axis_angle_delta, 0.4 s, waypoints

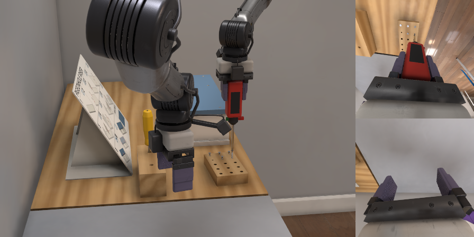R -21 -290 997, 0 0 -100, 72 -69 0, 94. L -94 197 1009, -1 1 -100, 83 56 0, 42. Base. Camera 439 -1121 1477, -45 82 -36, 88 47 -1

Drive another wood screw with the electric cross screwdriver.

right position: 0.0 0.0 0.0; rotation: -0.17 -0.41 0.90 0.1
left position: -3.3 1.6 9.6; gripper: 3.2
base: 0.0 0.0 0.0
